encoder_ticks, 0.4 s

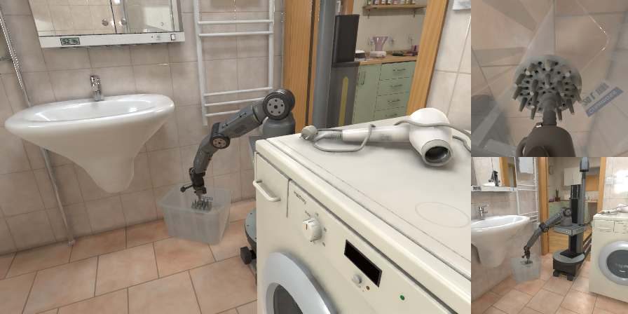R joints 25 115 -32 37 -127 -36 95, 456 -312 211, 0 0 -100, 47 -89 0, 0. Torso joints 258. Camera 303 1185 1115, -4 -92 -39, -100 6 -4
2332,3361,1684,2471,609,1633,3128,0,258

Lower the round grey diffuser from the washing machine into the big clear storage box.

2326,3346,1691,2495,614,1639,3115,0,218
